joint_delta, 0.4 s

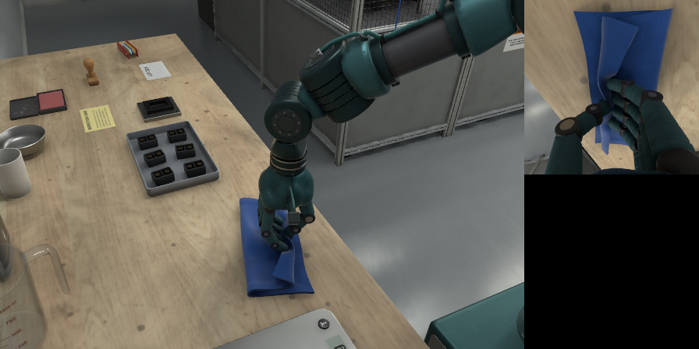R joints -51 24 107 -1 48 -20, 348 409 937, 1 3 -100, 32 95 3, 0, tips 0 -11 143, 35 2 145, 12 7 147, -12 6 147, -35 1 145. Camera -203 691 1531, 73 -32 -60, -40 -92 0

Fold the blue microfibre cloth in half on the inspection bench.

R502495504500501498554t500474501i500532501m500528499r500528500l500532501
